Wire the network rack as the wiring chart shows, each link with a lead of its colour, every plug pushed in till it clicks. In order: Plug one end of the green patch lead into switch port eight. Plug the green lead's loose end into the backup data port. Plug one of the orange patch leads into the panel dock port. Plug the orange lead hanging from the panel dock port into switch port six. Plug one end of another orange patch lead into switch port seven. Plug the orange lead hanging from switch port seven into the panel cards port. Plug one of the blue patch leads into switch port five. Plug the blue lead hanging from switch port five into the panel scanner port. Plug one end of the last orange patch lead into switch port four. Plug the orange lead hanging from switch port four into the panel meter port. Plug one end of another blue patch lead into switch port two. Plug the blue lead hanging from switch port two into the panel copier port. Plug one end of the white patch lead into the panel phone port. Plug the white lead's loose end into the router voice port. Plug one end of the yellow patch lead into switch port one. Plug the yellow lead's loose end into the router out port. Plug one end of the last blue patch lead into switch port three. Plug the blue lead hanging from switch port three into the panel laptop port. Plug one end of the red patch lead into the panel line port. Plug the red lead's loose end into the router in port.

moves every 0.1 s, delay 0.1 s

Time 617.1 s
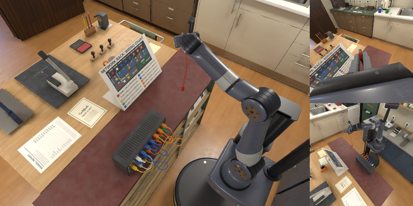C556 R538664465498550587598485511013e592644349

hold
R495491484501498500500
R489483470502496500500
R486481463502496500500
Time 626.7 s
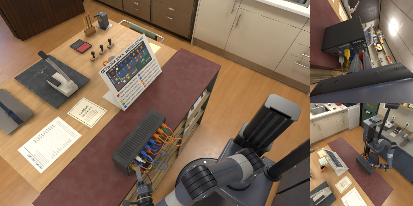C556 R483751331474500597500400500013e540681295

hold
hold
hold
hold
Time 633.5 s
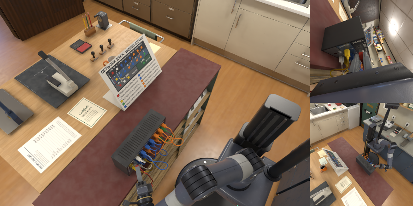C556 R483751331474500597500400500013e540681295

hold
hold
hold
hold
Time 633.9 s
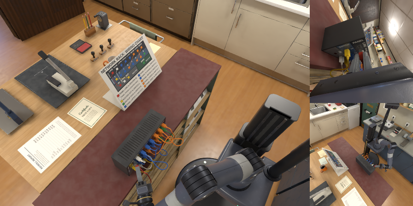C556 R483751331474500597500400500013e540681295

hold
hold
hold
hold
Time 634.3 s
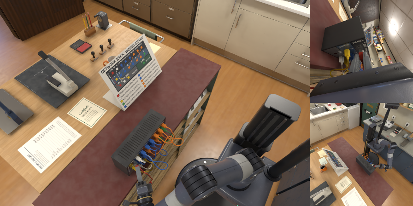C556 R483751331474500597500400500013e540681295

hold
hold
hold
hold
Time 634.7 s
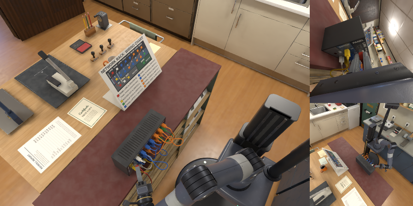C556 R483751331474500597500400500013e540681295

R500499501
R499499502500499500500
R497500502
R497500502500499500500
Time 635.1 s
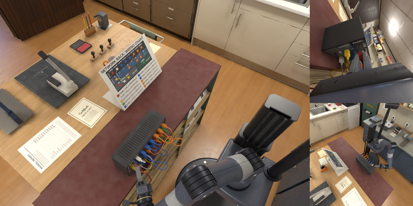C556 R482751331474500597500400500013e540681296

R498500502
R498499502
hold
R499499501
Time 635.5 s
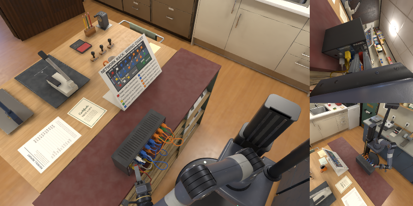C556 R481752331473500596500400500013e540682296

R499499502
R499500503
hold
R499499502
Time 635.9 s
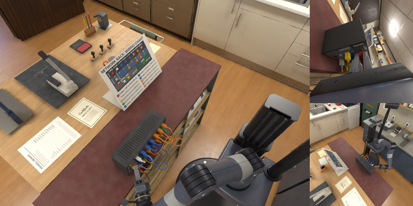C556 R480752332473500596500400500013e539682297

R499499502
R499500502
R499500503
R499500503
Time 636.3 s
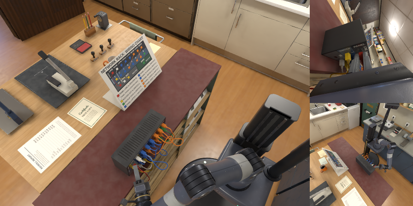C556 R480752332473500596500400500013e539682297

R498500503
R498500503
R498499503
R498499503
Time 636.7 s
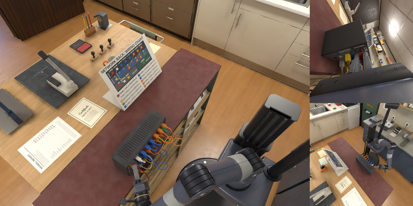C556 R479752333473500596500400500013e539682297

R498499504
R498500504
R498500504
R497500505
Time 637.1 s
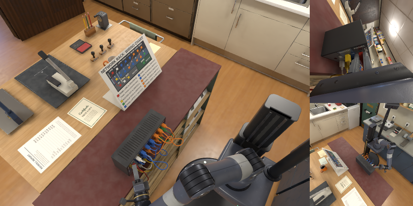C556 R479752333473500596500400500013e539683297

R496500505
R496500505
R496500505
hold
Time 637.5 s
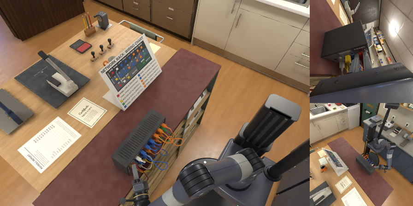C556 R478752333473500596500400500013e538683298

R497500504
hold
hold
R499500503
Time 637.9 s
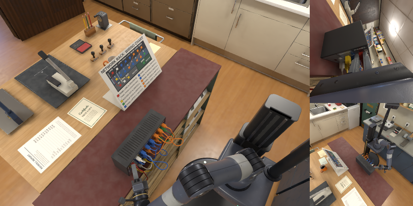C556 R478752334474500596500400500013e538683298

R501500502
R502499501
R503499500
hold
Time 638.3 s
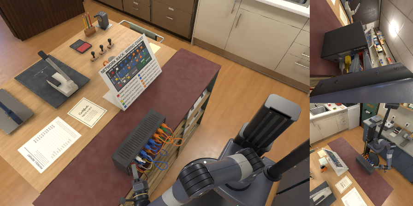C556 R478752334473500596500400500013e538683298

R503499500
hold
hold
hold
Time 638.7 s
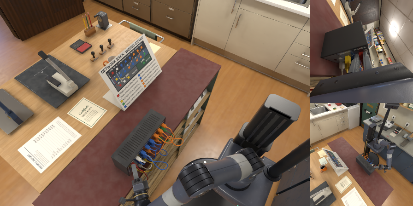C556 R478752334472500596500400500013e539682298

hold
hold
hold
hold
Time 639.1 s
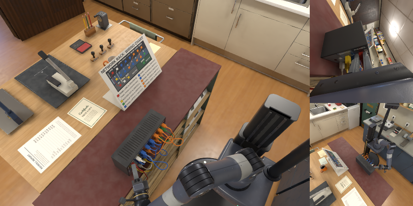C556 R478752334472500596500400500013e539682298

hold
hold
hold
hold
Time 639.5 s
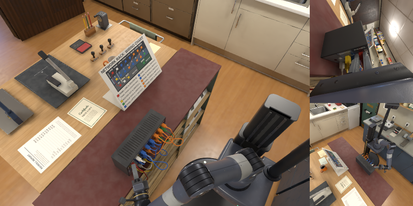C556 R478752334472500596500400500013e539682298

hold
hold
hold
hold
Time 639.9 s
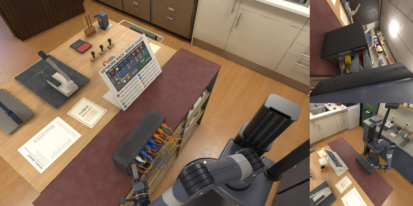C556 R478752334472500596500400500013e539682298

hold
hold
hold
hold
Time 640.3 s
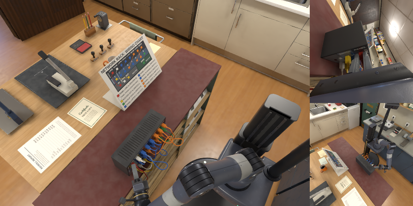C556 R478752334472500596500400500013e539682298

hold
R501499500500500500500
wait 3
R501499500500500500515
R501499500500500500514
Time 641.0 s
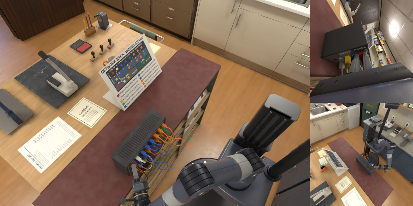C556 R478752334472500596500400500013e539682298

hold
hold
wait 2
R502500500
R504500498500501501500
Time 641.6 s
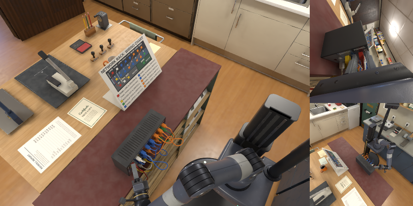C556 R478751333472500596500400500027e539682298

R504499495
R504499492500500500500
R506500490
R508500487
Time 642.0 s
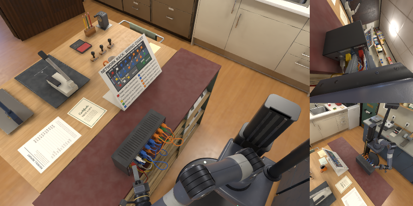C556 R479751331473500596500400500027e539682296

R511500485
R513501484500499498500
R514501484501497495500
R515501485501495492505
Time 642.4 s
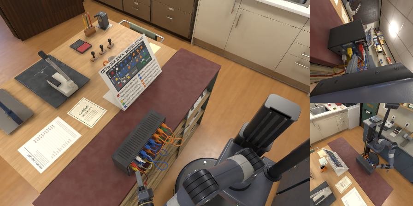C556 R484752324471500596498400500027e541682292

R517503487501493489500
R517505489501491487500
R516505490502491486500
R515505491502491486500
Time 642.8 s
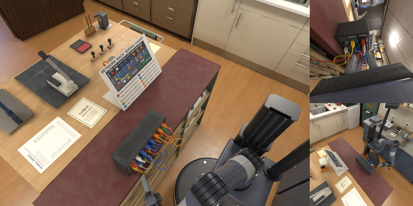C556 R491754318461504592481402496032e547678288

R515505491502490486500
R515505491502490486500
R514507491502490486500
R512509491503491486504
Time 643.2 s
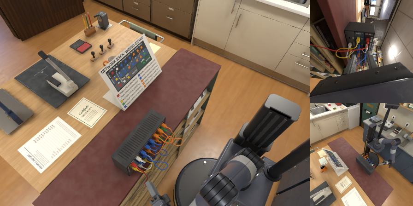C556 R497756314449511585462408489032e553674286

R509513494503492486500
R507518496502493486500
R506523498503493485500
R504526498503493484500
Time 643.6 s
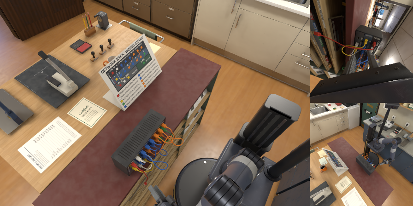C556 R501763311442519579445419479036e556672284

R503527499503493484500
R503528499503494484504
R504527499503494485500
R505525498502493485503
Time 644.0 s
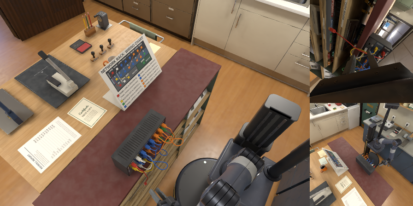C556 R502775310440528575430435469040e554676282

R505525498502493485500
R505525498502494486500
R505524498502494487500
R504520499501495489500
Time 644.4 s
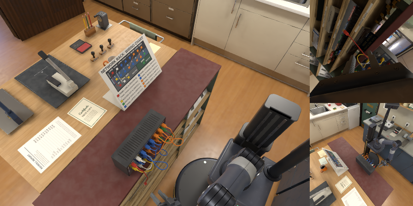C556 R504786309440539570422453460039e552680280

R503514500501496492500
R502508500500498495500
R502503500500499497500
hold
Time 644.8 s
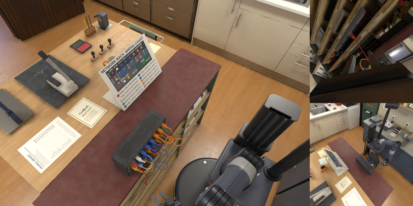C556 R505792309441544568419462455039e551682279

hold
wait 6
R500501502500500499500
R499503504500500497503
R496507508500500493500
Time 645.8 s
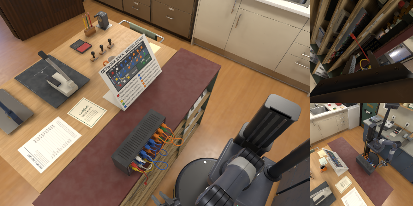C556 R505792309442545568419463455039e551682279

R494511511500500490494
R493515512499500488500
R491518513499499487493
R490519515499498486500
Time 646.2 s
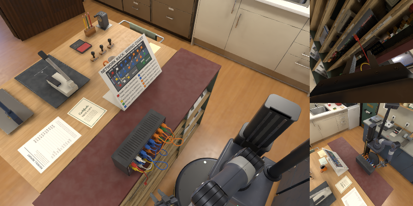C556 R503796313448552568415474455036e547683283

R489519516498498485497
R489519516497497486500
R489520515497496486500
R490518513497496487500
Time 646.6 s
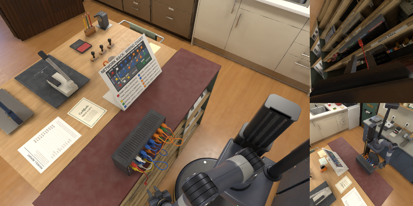C556 R498805319458564565413491452031e540685291

R491515510497497490500
R495510507497498493500
R498506503498498496503
R499502501
